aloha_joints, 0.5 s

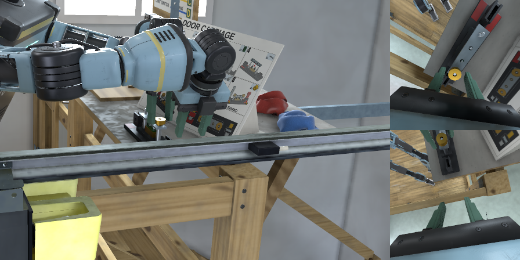R joints 124 32 -90 64 -63 95 -85, 594 -198 108, -18 33 -93, 88 48 0, 45. L joints 104 -2 -60 77 69 -116 28, 507 -41 81, 0 1 -100, 67 74 0, 45. Torso joints 413. Base. Camera 674 -1553 555, -5 95 -31, 99 8 8
[1.814, -0.036, -1.045, 1.343, 1.209, -2.030, 0.497, 0.41, 2.169, 0.556, -1.574, 1.110, -1.107, 1.658, -1.475, 0.41, 0.413, 0.000, 0.000, 0.000]

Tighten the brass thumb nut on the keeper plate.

[1.814, -0.036, -1.045, 1.343, 1.209, -2.030, 0.498, 0.34, 2.169, 0.557, -1.574, 1.110, -1.107, 1.658, -1.475, 0.41, 0.413, 0.000, 0.000, 0.000]
